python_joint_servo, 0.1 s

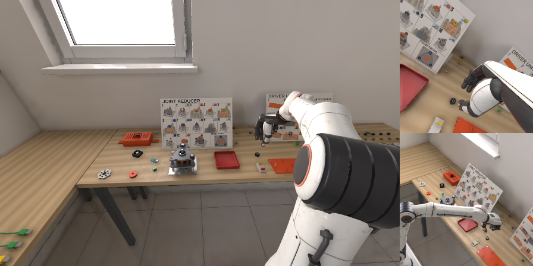R joints 26 11 93 9 52 -51, 657 -205 109, 0 1 -100, 100 -1 0, 34, tips 21 39 176, 33 94 178, 9 94 178, -14 57 94, -30 55 85. Torso joints 280. Base. Camera 30 151 586, 83 -4 -56, -5 -100 0
arm.servo_j([0.458, 0.195, 1.615, 0.158, 0.902, -0.889])
arm.gripper.move(0.034)
arm.move_thumb(0.021, 0.039, 0.176)
arm.move_index(0.033, 0.094, 0.178)
arm.move_middle(0.009, 0.094, 0.178)
arm.move_ring(-0.014, 0.057, 0.094)
arm.move_little(-0.030, 0.055, 0.085)
torso.move(0.280)
base.move(0.000, 0.000, 0.000)

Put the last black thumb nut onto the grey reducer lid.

arm.servo_j([0.459, 0.214, 1.693, 0.228, 0.789, -0.911])
